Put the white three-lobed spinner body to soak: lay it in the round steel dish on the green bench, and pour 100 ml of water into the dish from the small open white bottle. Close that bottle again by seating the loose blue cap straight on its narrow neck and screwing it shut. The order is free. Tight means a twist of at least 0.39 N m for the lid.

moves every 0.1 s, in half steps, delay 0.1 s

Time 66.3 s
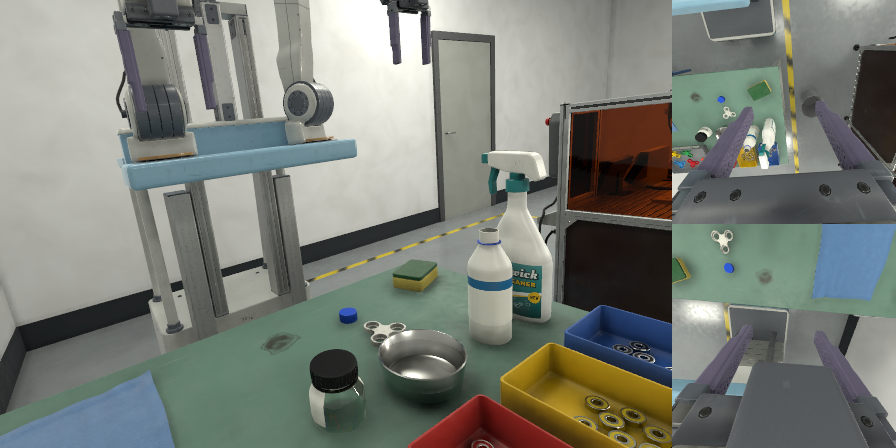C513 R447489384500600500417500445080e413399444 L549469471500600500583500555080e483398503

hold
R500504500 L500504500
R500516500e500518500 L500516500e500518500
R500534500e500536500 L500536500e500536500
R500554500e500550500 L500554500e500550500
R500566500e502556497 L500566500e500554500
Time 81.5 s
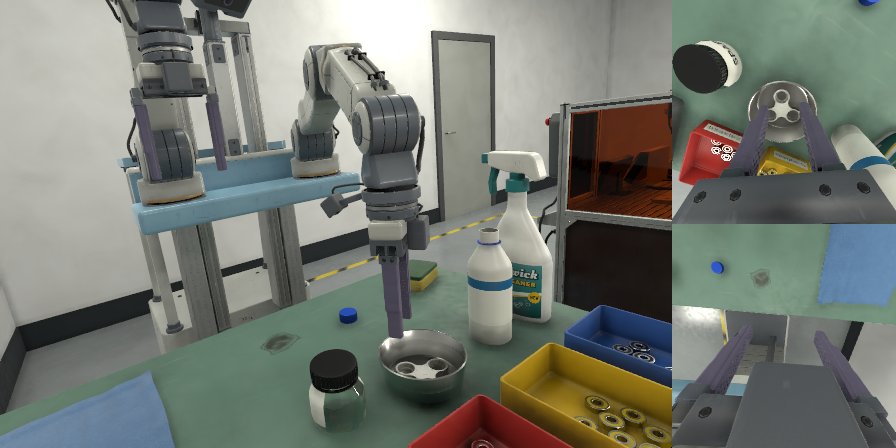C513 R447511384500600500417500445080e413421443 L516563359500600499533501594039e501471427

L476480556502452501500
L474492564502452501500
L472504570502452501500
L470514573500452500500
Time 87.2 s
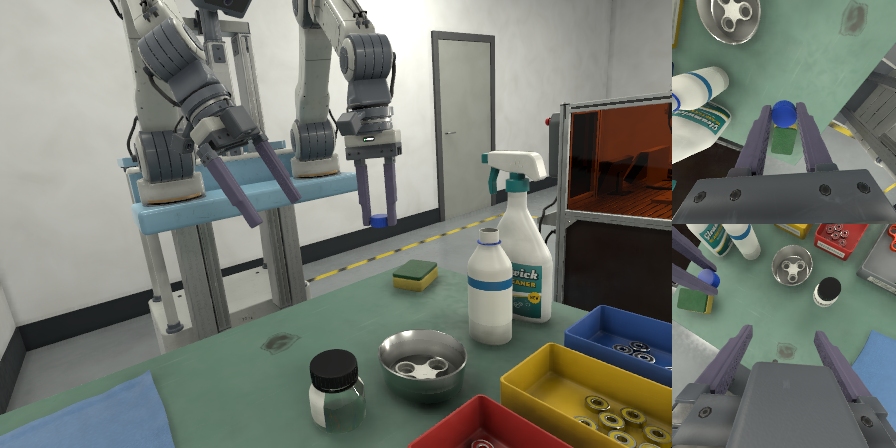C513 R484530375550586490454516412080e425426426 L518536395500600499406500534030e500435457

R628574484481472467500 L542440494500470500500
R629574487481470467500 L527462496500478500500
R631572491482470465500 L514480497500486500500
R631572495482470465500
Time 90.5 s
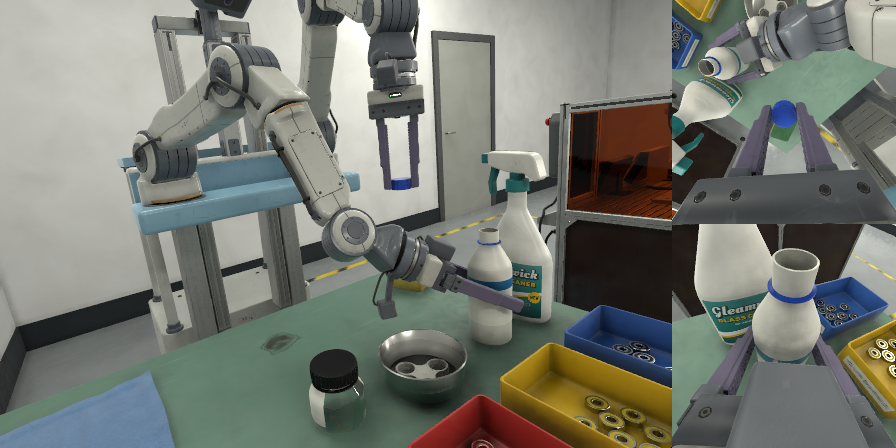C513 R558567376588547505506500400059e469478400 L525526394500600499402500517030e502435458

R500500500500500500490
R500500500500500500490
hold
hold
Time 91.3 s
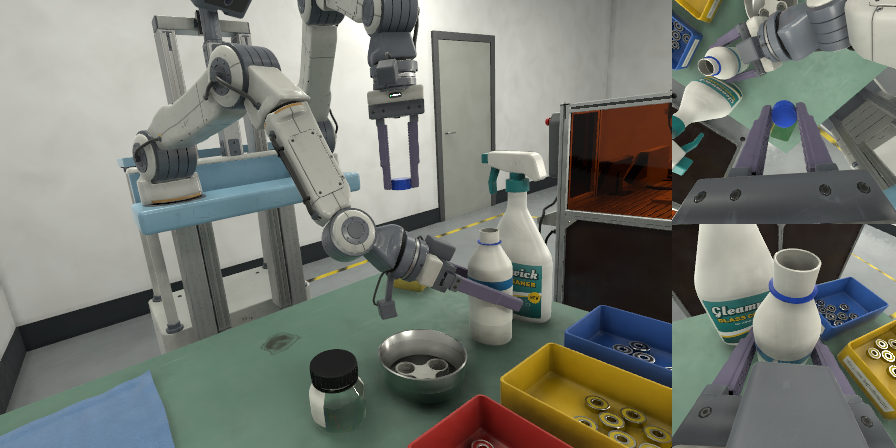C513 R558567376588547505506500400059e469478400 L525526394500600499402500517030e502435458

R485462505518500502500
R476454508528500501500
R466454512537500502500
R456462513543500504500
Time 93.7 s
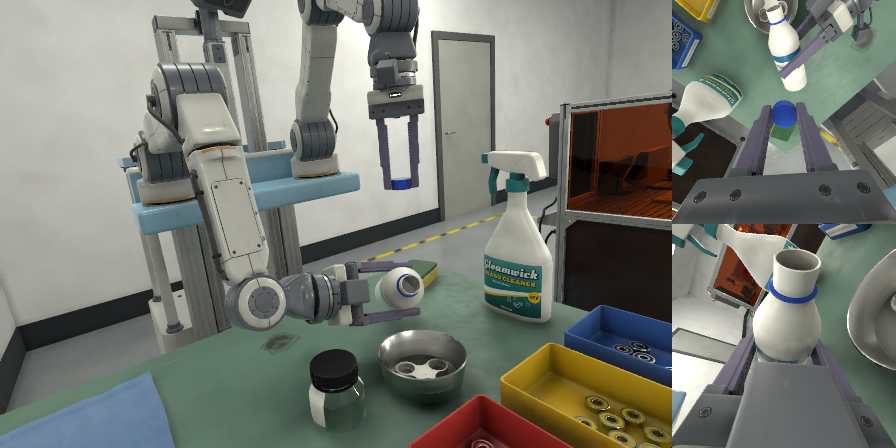C513 R526565385586522547503588453059e453485383 L525526394500600499402500517030e502435458

R500492504527500503500
R500488504538500503500
R501486503541500502500
R499486502544500502500
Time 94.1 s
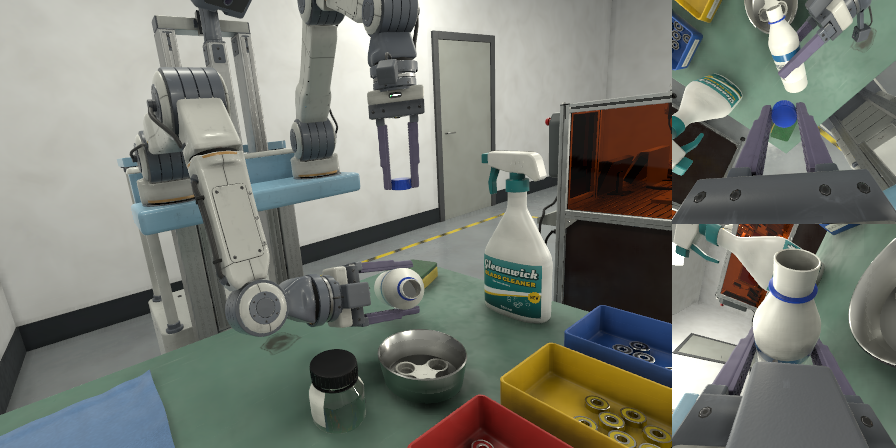C513 R526564385585516549502594466059e453489382 L525526394500600499402500517030e502435458

R500486500544500502500
R498480499544500502500
R499474497544500502500
R500468496544500502500
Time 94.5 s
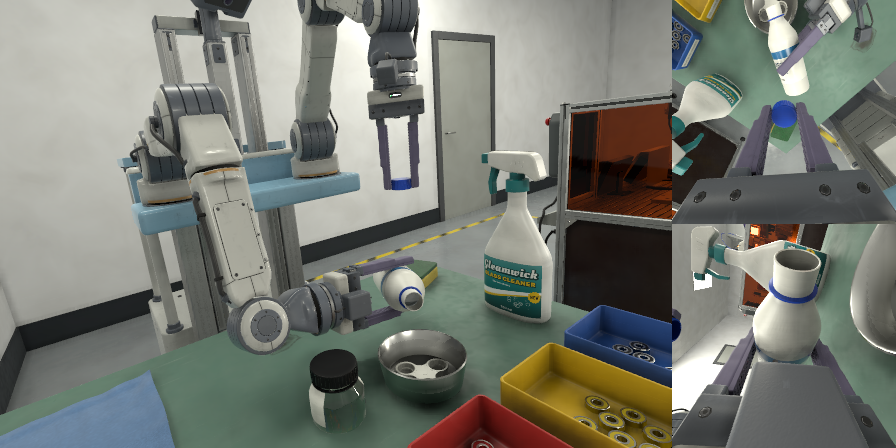C513 R526561385585505552500599490059e453494381 L525526394500600499402500517030e502435458

R502466494541500502500
R500474496531500500500
hold
R498494499507500500500
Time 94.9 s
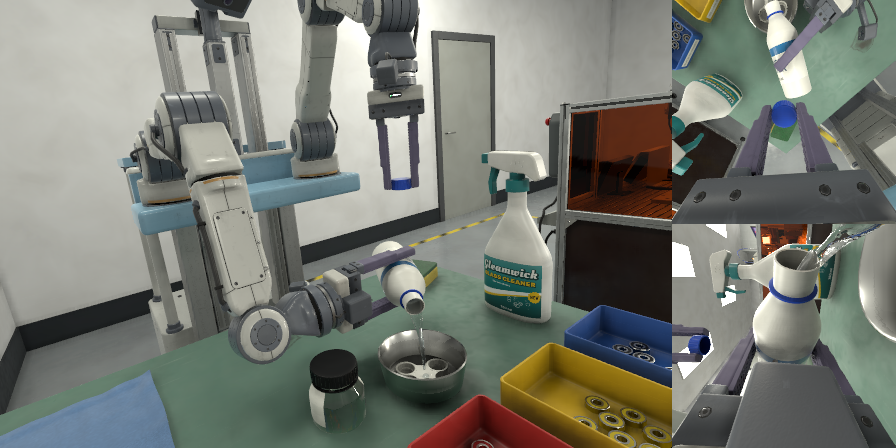C513 R526557385585495552499599511059e453495381 L525526394500600499402500517030e502435458

hold
hold
hold
hold
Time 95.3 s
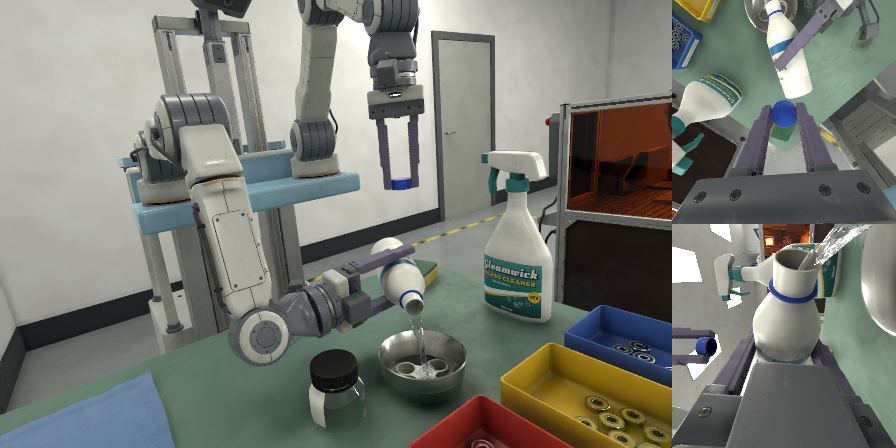C513 R526556385585494552499599513059e453496381 L525526394500600499402500517030e502435458

R502502501497500501500
R501510503487500499500
R500520504475500498500
R500528504466500497500
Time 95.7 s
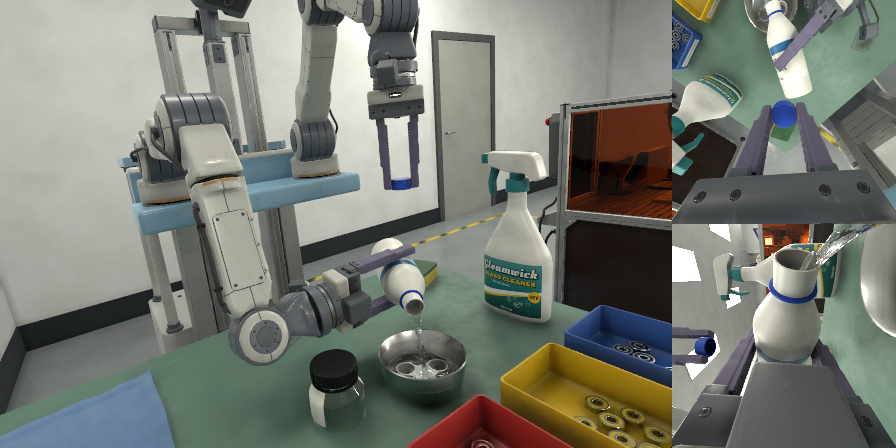C513 R526557385585495552499599511059e453495381 L525526394500600499402500517030e502435458

R500528504463500498500
R500526504461500499500
R501518503463500498500
R501510503472500499500
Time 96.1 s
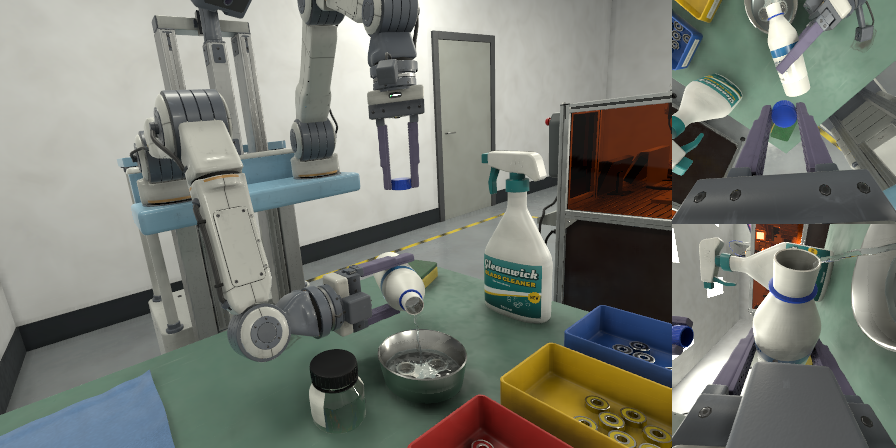C513 R526562385585505552501599489059e453493381 L525526394500600499402500517030e502435458

hold
hold
hold
hold
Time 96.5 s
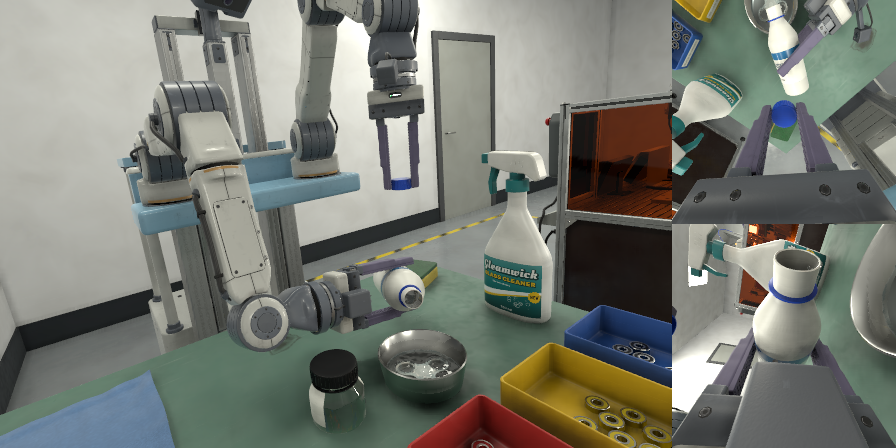C513 R526563386585510551501598479059e453491382 L525526394500600499402500517030e502435458

hold
hold
hold
hold
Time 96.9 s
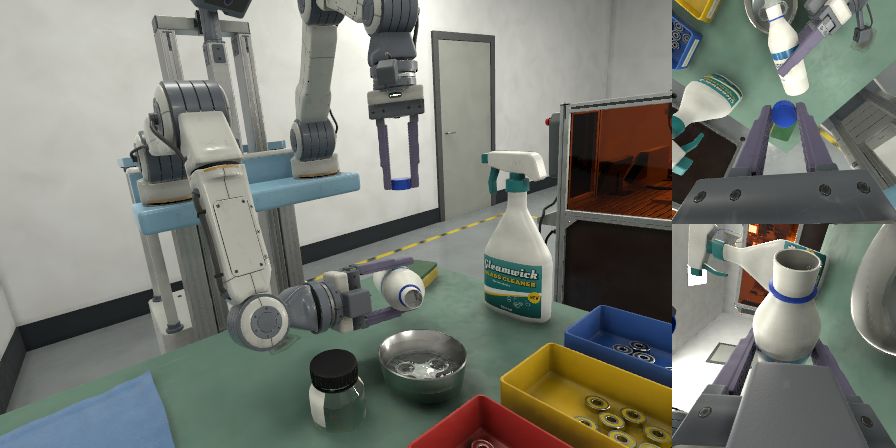C513 R526563386585510551501598479059e453491382 L525526394500600499402500517030e502435458

hold
hold
hold
hold
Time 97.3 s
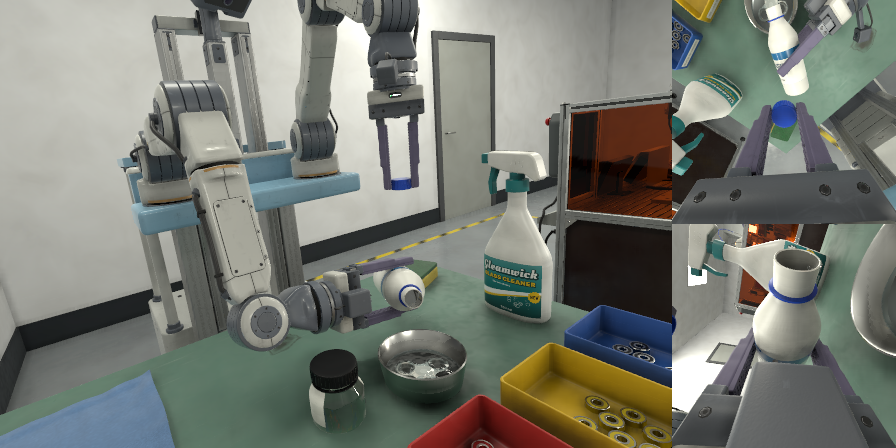C513 R526563386585510551501598479059e453491382 L525526394500600499402500517030e502435458

hold
hold
hold
hold
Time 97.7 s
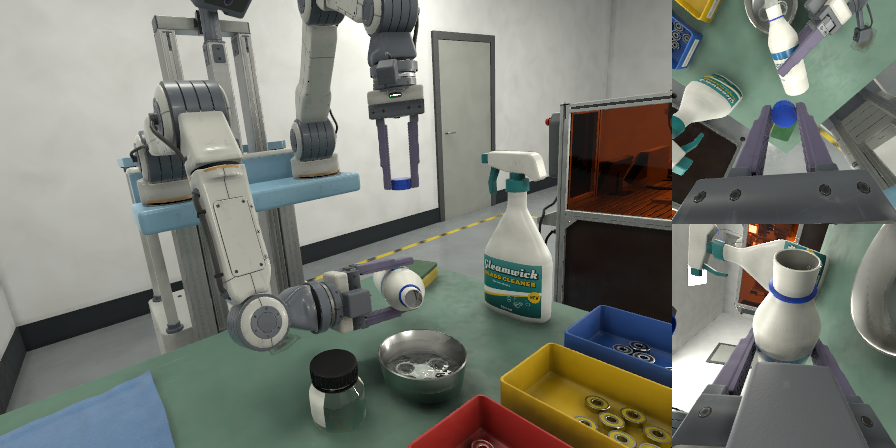C513 R526563386585510551501598479059e453491382 L525526394500600499402500517030e502435458

hold
hold
hold
hold
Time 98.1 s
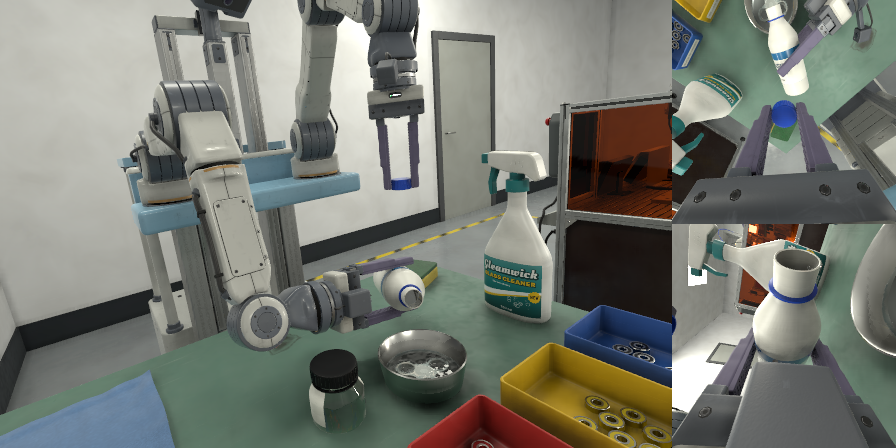C513 R526563386585510551501598479059e453491382 L525526394500600499402500517030e502435458

hold
hold
hold
hold
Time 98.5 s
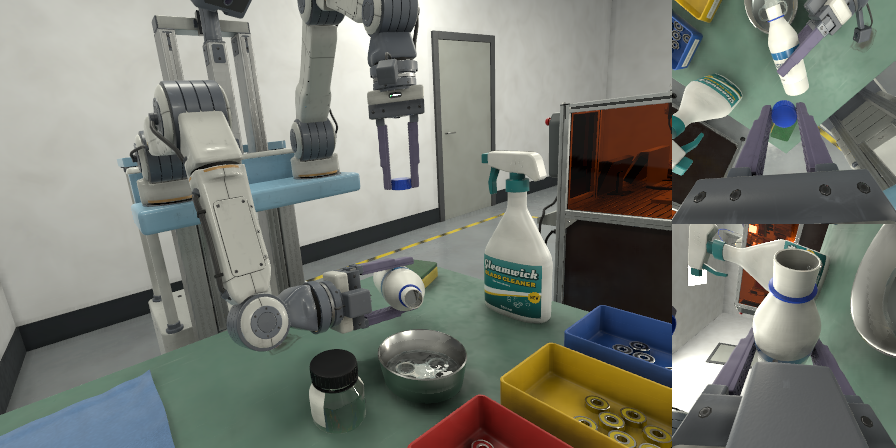C513 R526563386585510551501598479059e453491382 L525526394500600499402500517030e502435458

hold
hold
hold
hold
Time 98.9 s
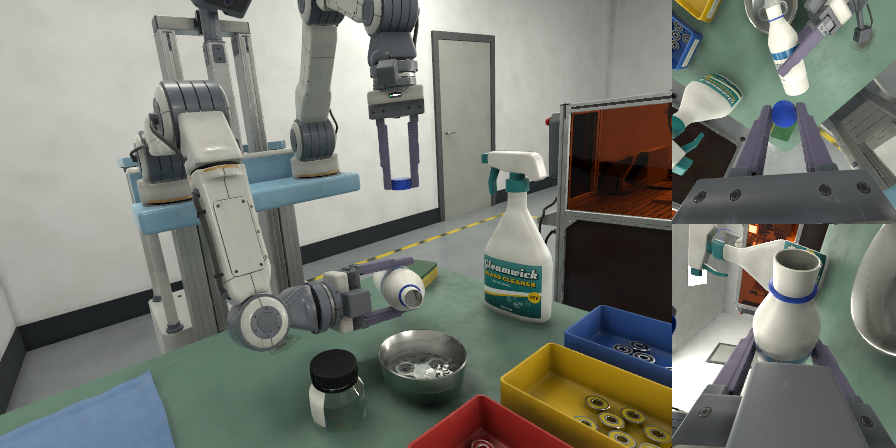C513 R526563386585510551501598479059e453491382 L525526394500600499402500517030e502435458

hold
hold
hold
hold
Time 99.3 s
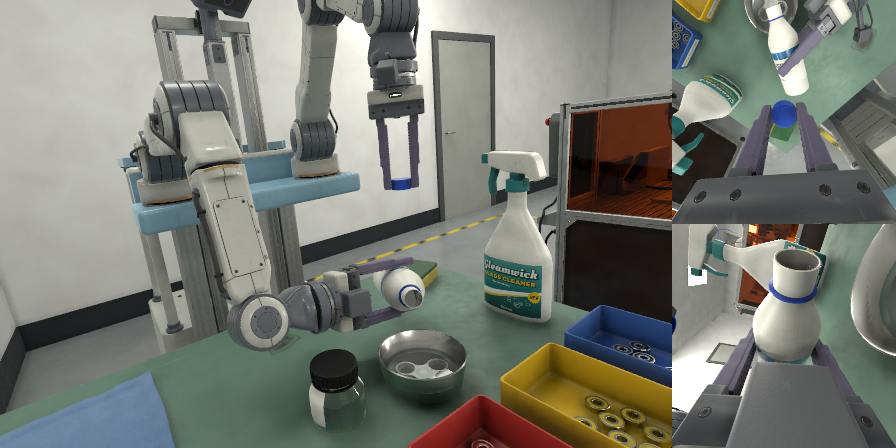C513 R526563386585510551501598479059e453491382 L525526394500600499402500517030e502435458

hold
R498494499514500500500
R499490497528500501500
R500480496539500501500
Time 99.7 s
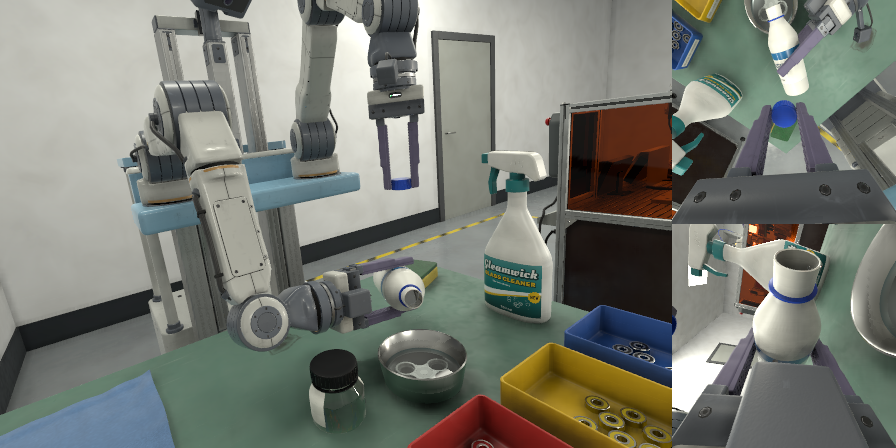C513 R526562386585508552501598483059e453493382 L525526394500600499402500517030e502435458

R500472496543500504500
R502464494546500503500
R500464493543500504500
R500474496531500500500
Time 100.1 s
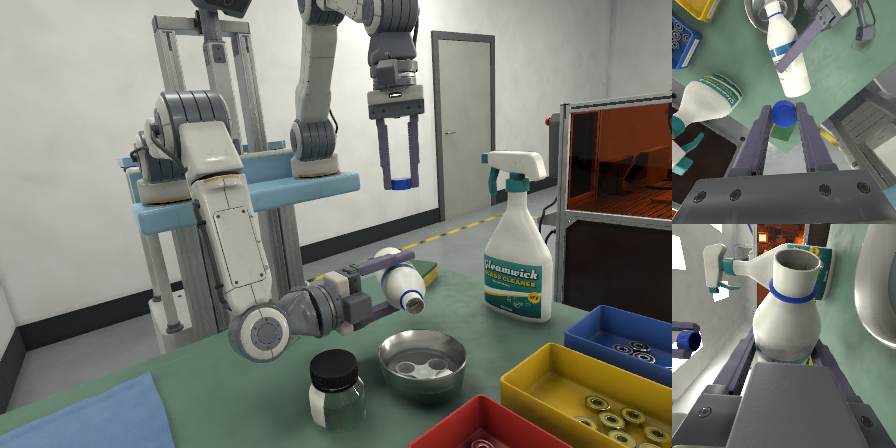C513 R526558385585497552499600506059e453495381 L525526394500600499402500517030e502435458

R499484497
R500494500507500500500
hold
hold
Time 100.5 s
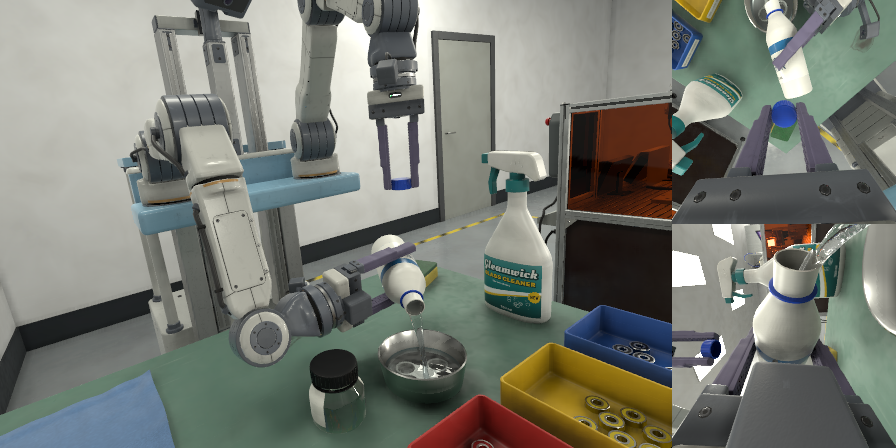C513 R526555384585492552499599517059e453496381 L525526394500600499402500517030e502435458

R500500500497500501500
R499510502486500500500
R500522504472500499500
R498532506462500497500
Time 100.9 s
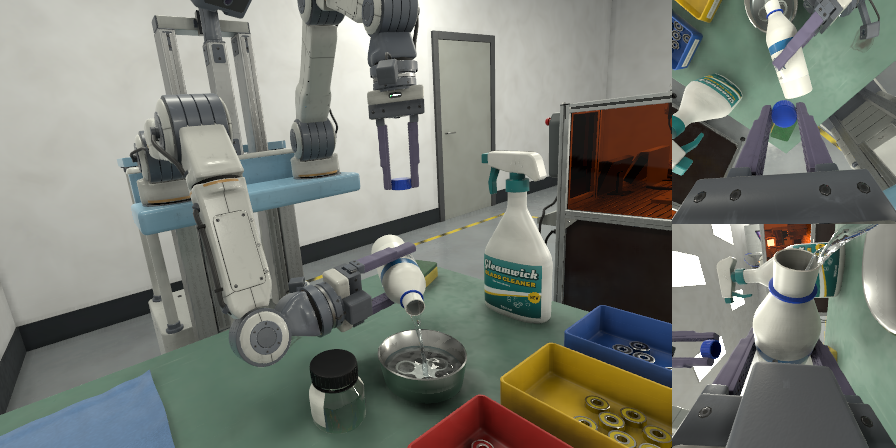C513 R526556384585494552499599513059e453495381 L525526394500600499402500517030e502435458

R498536506457500496500
R498530506456500498500
R500522504458500499500
R501512503469500500500
